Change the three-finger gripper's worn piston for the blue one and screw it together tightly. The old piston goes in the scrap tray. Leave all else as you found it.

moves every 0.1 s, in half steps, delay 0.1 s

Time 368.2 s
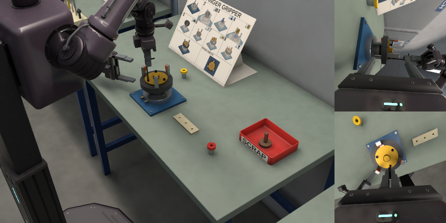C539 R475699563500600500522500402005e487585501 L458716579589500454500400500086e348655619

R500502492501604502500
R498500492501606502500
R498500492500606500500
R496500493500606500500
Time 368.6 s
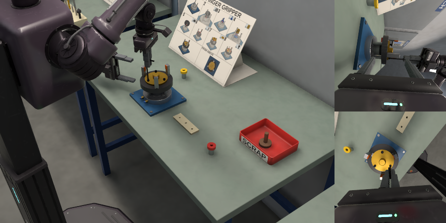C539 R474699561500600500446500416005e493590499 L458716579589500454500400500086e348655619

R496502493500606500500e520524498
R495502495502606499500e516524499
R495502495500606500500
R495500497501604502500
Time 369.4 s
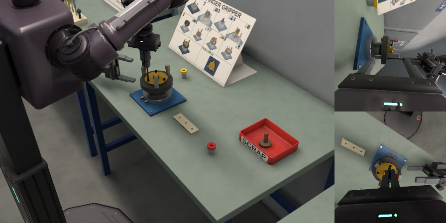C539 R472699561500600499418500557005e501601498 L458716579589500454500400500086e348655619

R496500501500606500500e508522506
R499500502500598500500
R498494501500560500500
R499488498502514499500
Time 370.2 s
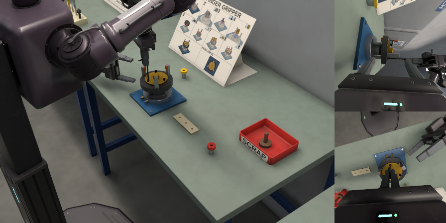C539 R472698561500600500442500581005e501601498 L458716579589500454500400500086e348655619

R503498495500396500500
R503500495500394500500
R505500495500394500500
R505498496501394502500e484476501
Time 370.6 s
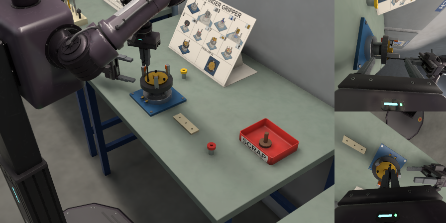C539 R473698561501600500401501515005e498597498 L458716579589500454500400500086e348655619

R506498498501394502500
R504498499500396500500
R504498501500396500500
R504498501502394499500
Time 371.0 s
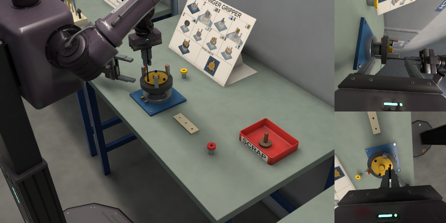C539 R474698561500600500421500439005e495591498 L458716579589500454500400500086e348655619

R502498501502394499500e476474509
R500500500500394500500
R499498502500394500500
R499498502500402500500
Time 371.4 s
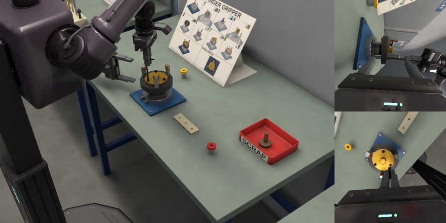C539 R474698562500600500490500401005e489586500 L458716579589500454500400500086e348655619

R500500500500440500500
R501504498500480500500
R501508496
R501508496
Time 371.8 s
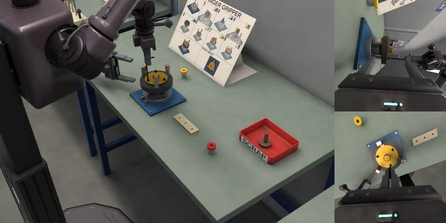C539 R474699563500600500526500403005e487585501 L458716579589500454500400500086e348655619

R499504496
hold
hold
R501500496500546500500
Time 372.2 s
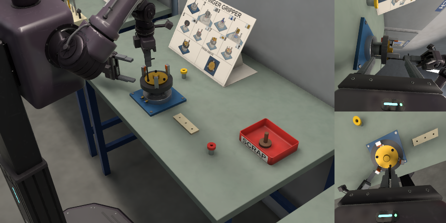C539 R474700563500600500526500403005e488585501 L458716579589500454500400500086e348655619

R500502492500594500500
R500502492501612502500e526526495
R498502492501614502500
R496500493500614500500
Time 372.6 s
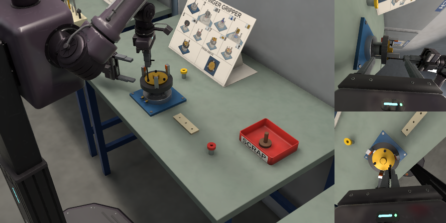C539 R474700562500600500460500408005e493590499 L458716579589500454500400500086e348655619

R496500493500612500500
R496500493502612501500
R495500495502614501500e520528496
R495500495500614500500
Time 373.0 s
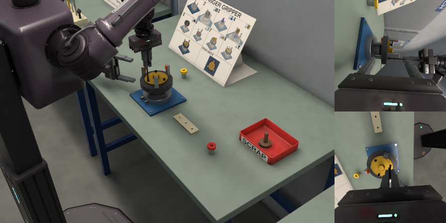C539 R474700561500600500405500470005e498596498 L458716579589500454500400500086e348655619

R493500498500612500500
R496500499500612500500
R496500499501604502500e509524504
R498500499502566499500
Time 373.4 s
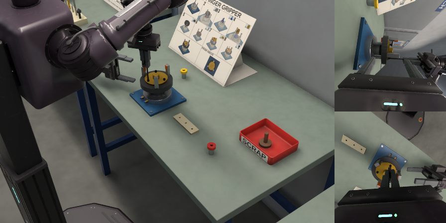C539 R472700561500600499414500552005e501601498 L458716579589500454500400500086e348655619

R499500498502524499500
hold
hold
R499500498500530500500
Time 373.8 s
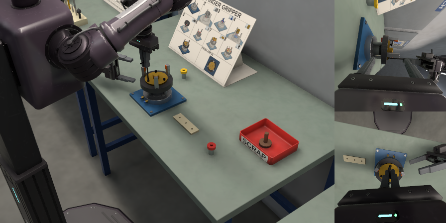C539 R472700561500600500426500567005e501602498 L458716579589500454500400500086e348655619

R498500499500562500500
R498500501500572500500
R498500501500568500500
R499500498500542500500
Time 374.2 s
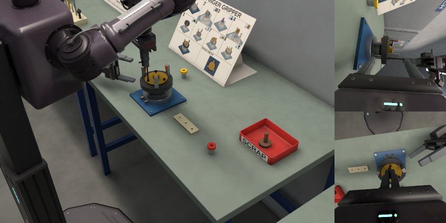C539 R472700562500600500460500592005e502605499 L458716579589500454500400500086e348655619

hold
R501500498500504500500
hold
R501500496500506500500
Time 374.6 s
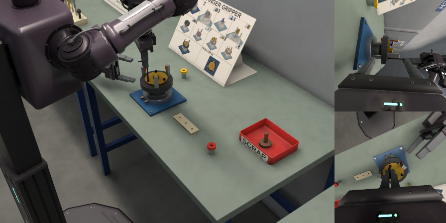C539 R472700562500600500471500596005e503606499 L458716579589500454500400500086e348655619

R499500498500532500500e501500502
R500500500500560500500e493488506
R500500500500570500500
R500500500500568500500
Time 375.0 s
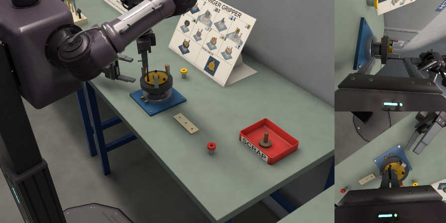C539 R472700562500600500500500600005e502605499 L458716579589500454500400500086e348655619

R501500498500544500500e501506502
hold
hold
hold
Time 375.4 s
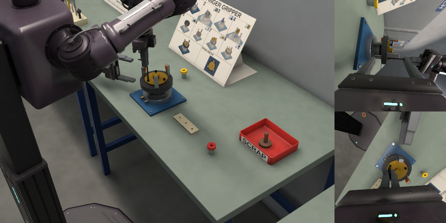C539 R472700563500600500524500597005e502605499 L458716579589500454500400500086e348655619

R501500498500532500500e497498505
R502500499500564500500e495494505
R502500499500574500500
R502500499500568500500
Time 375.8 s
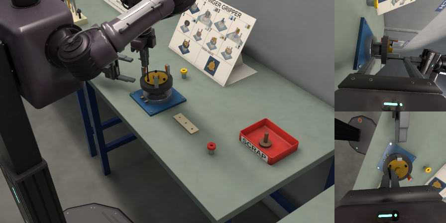C539 R472700563500600500551500586005e502605500 L458716579589500454500400500086e348655619

R501500498500544500500
hold
hold
hold
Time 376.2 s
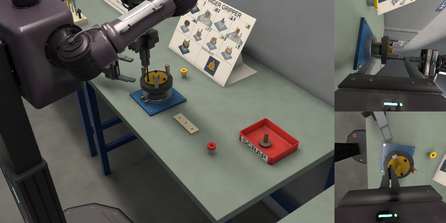C539 R472700563501600500571499571005e502606500 L458716579589500454500400500086e348655619

R501500498501534502500e490482503
R503500497501566502500
R503500497500576500500
R503500497498570501500e501506504
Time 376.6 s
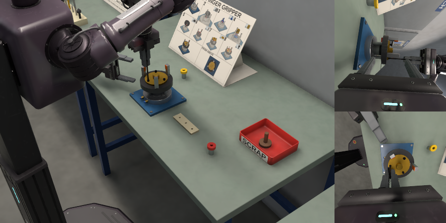C539 R472700563501600501588499547005e502606499 L458716579589500454500400500086e348655619

R503500497499546502500
R501500496
hold
hold
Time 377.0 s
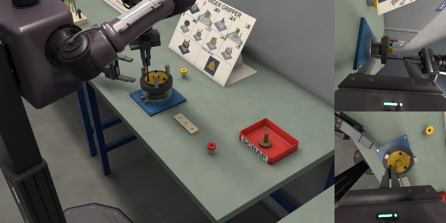C539 R473700564501600500597499524006e502605500 L458716579589500454500400500086e348655619

R499500496498486501500
R498500494498470501500
R499500496500478500500
R499498496
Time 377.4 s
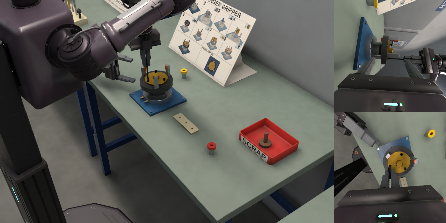C539 R473700563500600500593500537005e502605500 L458716579589500454500400500086e348655619

R499492496e494490502
R499482496
R499472496
R499470498500492500500
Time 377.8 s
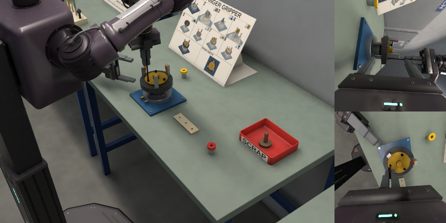C539 R473697563500600500592500538005e501602499 L458716579589500454500400500086e348655619

R504478505500458500500
R510488512500420500500
R511492516500404500500e482476509
R510492514500402500500e478472510
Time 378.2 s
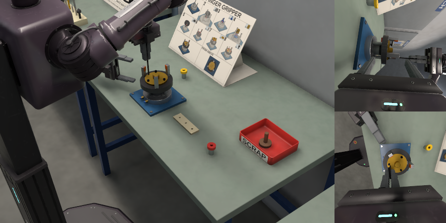C539 R474694565500600500569500572005e498598500 L458716579589500454500400500086e348655619

R510490514500402500500e478474510
R510492512500400500500e478478510
R510492514502400499500e476478511
R510492514502400499500e474478512
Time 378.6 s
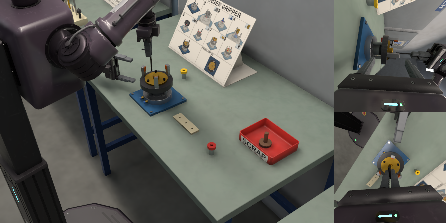C539 R476692569500600500501500600005e493592502 L458716579589500454500400500086e348655619

R510490514500402500500e475478513
R510490514500402500500e473480514
R508492514500400500500e471480515
R510492514502400499500e470480513
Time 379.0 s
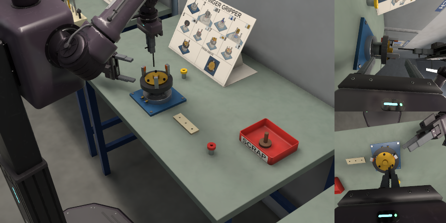C539 R478690573500600500432500574005e487587504 L458716579589500454500400500086e348655619

R508494506502394499500e470478511
R506496498500388500500e475482507
R505498496500384500500e485492506
R505498496500384500500e497502505
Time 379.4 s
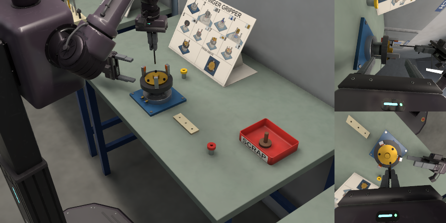C539 R480689575501600500400501500005e482582505 L458716579589500454500400500086e348655619

R506500498500384500500e504508505
R504500501500392500500e500506506
R502500499500434500500
R499498498500476500500
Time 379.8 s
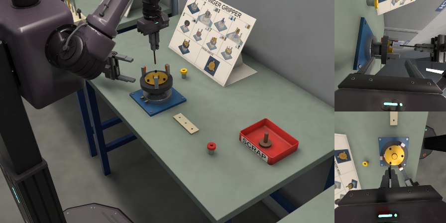C539 R481690575500600500431500428005e482583505 L458716579589500454500400500086e348655619

hold
hold
R501518496500496500500e515522510
R501536496499490502500e525536516
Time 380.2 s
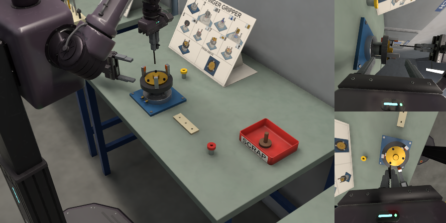C539 R481690575501600500435501424005e483584506 L458716579589500454500400500086e348655619

R501536496501492502500e521534515
R501524498e513524511
R497516497e511520509
R496514495500500500500e511520509
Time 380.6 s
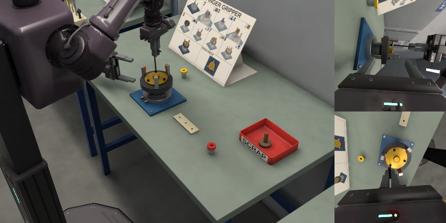C539 R481697575500600500438500421005e487590507 L458716579589500454500400500086e348655619

Re507516509
hold
R499502496
hold
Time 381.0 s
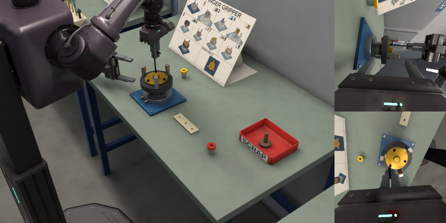C539 R481698575500600500438500421005e488591507 L458716579589500454500400500086e348655619

R499502496500506500500
R496500495500546500500
R496500495500588500500
R495500495501604502500
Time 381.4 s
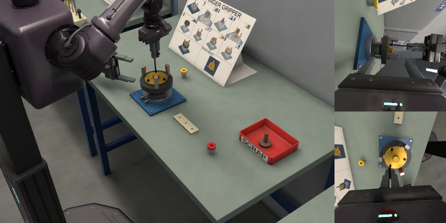C539 R481698575501600500416500446005e490593507 L458716579589500454500400500086e348655619

R495500495501608502500
R495500495500610500500
R495500497500610500500
R495500497501610502500e514528504
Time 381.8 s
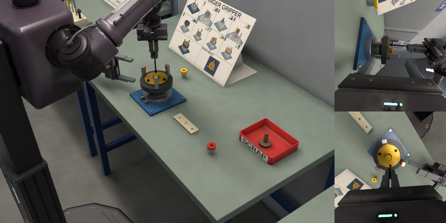C539 R480698575500600500407501536005e495600507 L458716579589500454500400500086e348655619

R496500499501608502500
R496500499500608500500
R496500499500608500500e506524507
R498500501500608500500e498508507
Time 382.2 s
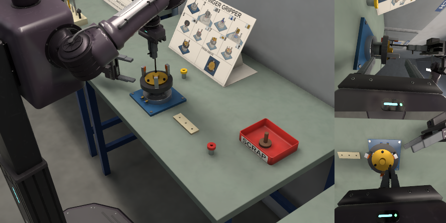C539 R479698575500600500454500589005e497605507 L458716579589500454500400500086e348655619

R498500501500610500500e496506509
R498500501500610500500e496504509
R500500500500608500500e498506507
R502500499500608500500e496504507
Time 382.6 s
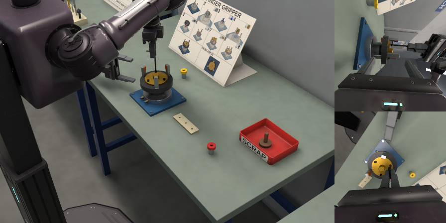C539 R479698576500600500534500594005e497606507 L458716579589500454500400500086e348655619

R502500499500608500500e494500508
R504500499500610500500e496502507
R504500499500610500500e496504507
R503500497498610501500e497504505
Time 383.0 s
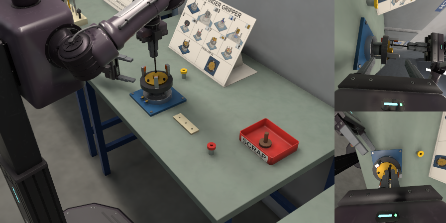C539 R480698577500600500592500538005e497606508 L458716579589500454500400500086e348655619

R505500496500608500500e497500505
R505500495500608500500e501506504
R505498495500602500500
R503494495500564500500
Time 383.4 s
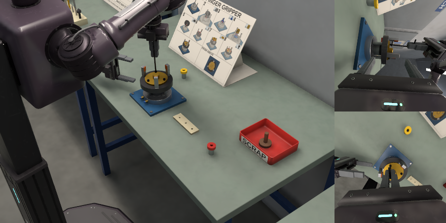C539 R481699577500600500591500460005e498607508 L458716579589500454500400500086e348655619

R501488496498514501500
R497486497500454500500
R493492498500406500500
R493498498500386500500
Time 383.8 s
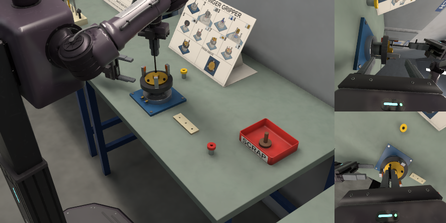C539 R480697577500600499599500485005e497605508 L458716579589500454500400500086e348655619

R495500497500384500500
R496498495500386500500e482472503
R496498493501384502500
R496498493501384502500
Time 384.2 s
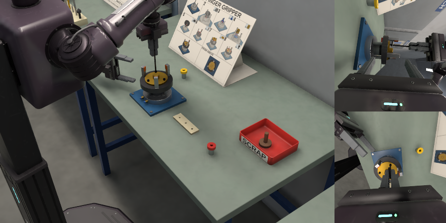C539 R479697577500600499574501567005e494600508 L458716579589500454500400500086e348655619

R496498493502384499500e480470502
R498498492502384499500e476468503
R498498492500384500500e476470503
R502498491501384502500e476472503
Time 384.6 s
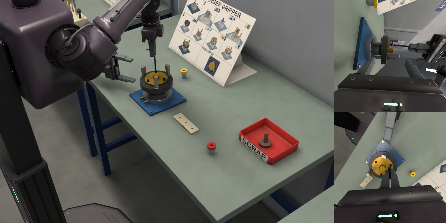C539 R479697576500600500495501600005e489593508 L458716579589500454500400500086e348655619

R502498491501384502500e484482501
R502498493502384499500e488490501
R504500493502384499500e492494502
R504500493500384500500
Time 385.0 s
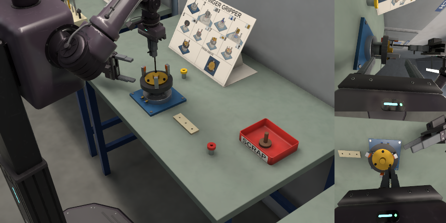C539 R479697575500600500420500560005e486589507 L458716579589500454500400500086e348655619

R505498495500384500500e493496504
R503498497500384500500e501502502
R506498498501384502500e501504504
R506498498501384502500e497502505
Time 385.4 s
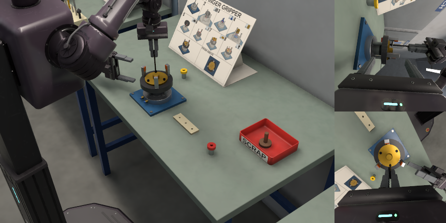C539 R480697575500600500403500476005e485588507 L458716579589500454500400500086e348655619

R504498499500384500500e497504505
R502500499500384500500e504510505
R502500499500384500500e506512507
R502498501500384500500e502506506
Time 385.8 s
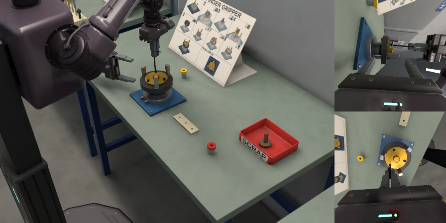C539 R481697575500600499457499410005e486589508 L458716579589500454500400500086e348655619

R501498502501392502500
R500500500500432500500
R499502498502476499500
R499506496
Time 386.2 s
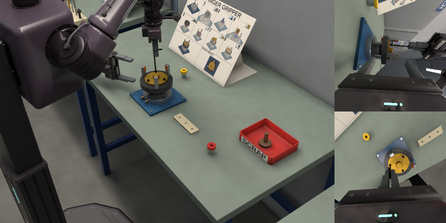C539 R481697576500600500508500400005e484588509 L458716579589500454500400500086e348655619

R501508496500500500500
R501508496
hold
hold
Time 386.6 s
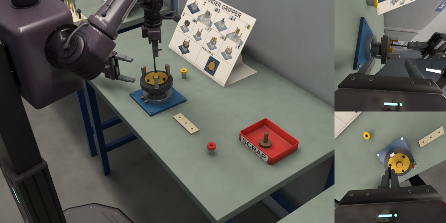C539 R481698576500600500509500400005e484588509 L457716579589500454500400500086e348655619

R501494496
R501480496
R499462496
R499452496
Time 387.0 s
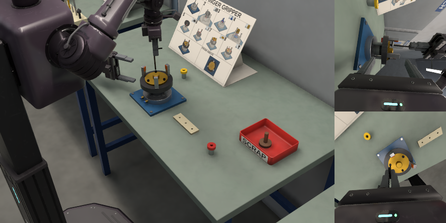C539 R481694576500600499509499400005e483586507 L458716579589500454500400500086e348655619

R499466496
hold
hold
hold
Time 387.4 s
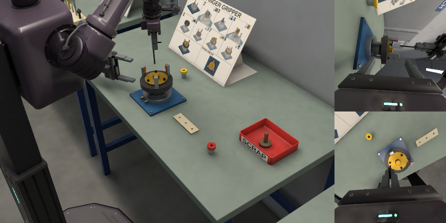C539 R481690576500600500509500400005e482584506 L458716579589500454500400500086e348655619

hold
hold
R499518496500498500500
R499536496502496499500
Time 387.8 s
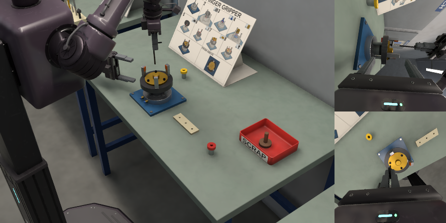C539 R481691576500600499509499400005e482585507 L458716579589500454500400500086e348655619

R501536498
R501524498
R499518496
R499514496
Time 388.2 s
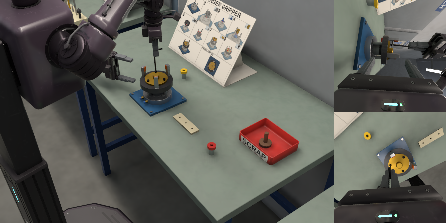C539 R482698576500600500510500401005e484588508 L458716579589500454500400500086e348655619

hold
R499502496
hold
hold
R501502496501548502500e527528499
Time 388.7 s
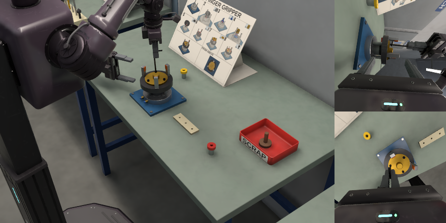C539 R481699576500600500510500401005e484588509 L458716579589500454500400500086e348655619

R500500494501598502500
R500500492501616502500
R498500492500618500500
R496500493500618500500
